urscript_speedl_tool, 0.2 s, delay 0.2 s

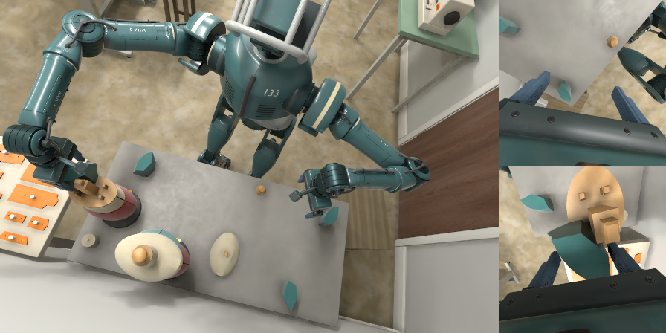R -389 774 240, 1 100 -1, -12 -1 -99, 80. L 299 791 197, 0 100 0, -14 0 99, 106. Base. Camera 1835, 14 93 34, 99 -15 0

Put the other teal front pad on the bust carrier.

speedl(in_tool([0.009, -0.011, -0.194, 0.00, 0.00, -0.11]), a=5) # right
rq_move(39) # right
speedl(in_tool([0.000, 0.000, 0.000, 0.00, 0.00, 0.00]), a=5) # left
rq_move(9) # left
set_base([0.000, 0.000, 0.00])
